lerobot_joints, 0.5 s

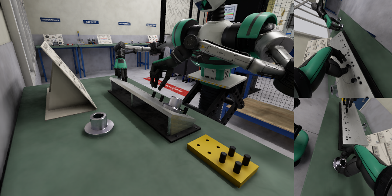R joints 9 69 1 105 100 -75 -54, 430 -340 29, -1 0 -100, 40 92 0, 30, tips 15 24 125, 24 67 126, 7 71 125, -10 40 66, -22 39 59. L joints 66 48 -60 126 67 -62 -26, 448 27 97, 43 0 -90, -3 100 -1, 21, tips 15 -29 125, 24 -64 125, 7 -65 125, -10 -40 65, -22 -40 58. Torso joints 231. Base. Camera 849 532 307, -52 -76 -38, -83 56 1
{"right_j1.pos": 8.7, "right_j2.pos": 68.7, "right_j3.pos": 1.3, "right_j4.pos": 105.3, "right_j5.pos": 99.8, "right_j6.pos": -75.3, "right_j7.pos": -54.4, "right_grip.pos": 31, "right_thumb_x.pos": 15.0, "right_thumb_y.pos": 23.9, "right_thumb_z.pos": 124.6, "right_index_x.pos": 24.1, "right_index_y.pos": 66.9, "right_index_z.pos": 125.9, "right_middle_x.pos": 6.5, "right_middle_y.pos": 70.7, "right_middle_z.pos": 125.3, "right_ring_x.pos": -10.2, "right_ring_y.pos": 40.0, "right_ring_z.pos": 65.7, "right_little_x.pos": -21.7, "right_little_y.pos": 38.8, "right_little_z.pos": 59.4, "left_j1.pos": 66.0, "left_j2.pos": 48.1, "left_j3.pos": -60.3, "left_j4.pos": 125.7, "left_j5.pos": 66.7, "left_j6.pos": -61.8, "left_j7.pos": -25.9, "left_grip.pos": 21, "left_thumb_x.pos": 15.4, "left_thumb_y.pos": -29.0, "left_thumb_z.pos": 124.9, "left_index_x.pos": 24.1, "left_index_y.pos": -64.4, "left_index_z.pos": 125.3, "left_middle_x.pos": 6.5, "left_middle_y.pos": -64.8, "left_middle_z.pos": 125.4, "left_ring_x.pos": -9.8, "left_ring_y.pos": -40.4, "left_ring_z.pos": 64.9, "left_little_x.pos": -22.0, "left_little_y.pos": -40.3, "left_little_z.pos": 57.8, "t1.pos": 230.9, "forward.pos": 0.0, "left.pos": 0.0, "turn_left.pos": 0.0}

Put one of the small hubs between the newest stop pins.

{"right_j1.pos": 9.1, "right_j2.pos": 69.5, "right_j3.pos": 2.1, "right_j4.pos": 106.2, "right_j5.pos": 100.5, "right_j6.pos": -76.1, "right_j7.pos": -53.1, "right_grip.pos": 13, "right_thumb_x.pos": 16.0, "right_thumb_y.pos": 35.9, "right_thumb_z.pos": 121.2, "right_index_x.pos": 22.3, "right_index_y.pos": 56.7, "right_index_z.pos": 123.0, "right_middle_x.pos": 6.0, "right_middle_y.pos": 63.6, "right_middle_z.pos": 123.2, "right_ring_x.pos": -10.2, "right_ring_y.pos": 40.1, "right_ring_z.pos": 59.9, "right_little_x.pos": -20.6, "right_little_y.pos": 39.8, "right_little_z.pos": 54.7, "left_j1.pos": 66.9, "left_j2.pos": 48.5, "left_j3.pos": -59.4, "left_j4.pos": 127.0, "left_j5.pos": 67.7, "left_j6.pos": -63.0, "left_j7.pos": -24.9, "left_grip.pos": 22, "left_thumb_x.pos": 15.5, "left_thumb_y.pos": -28.8, "left_thumb_z.pos": 124.9, "left_index_x.pos": 24.1, "left_index_y.pos": -64.0, "left_index_z.pos": 125.3, "left_middle_x.pos": 6.5, "left_middle_y.pos": -64.9, "left_middle_z.pos": 125.4, "left_ring_x.pos": -9.8, "left_ring_y.pos": -40.5, "left_ring_z.pos": 66.3, "left_little_x.pos": -21.6, "left_little_y.pos": -39.3, "left_little_z.pos": 59.1, "t1.pos": 230.9, "forward.pos": -0.1, "left.pos": -0.2, "turn_left.pos": 0.0}
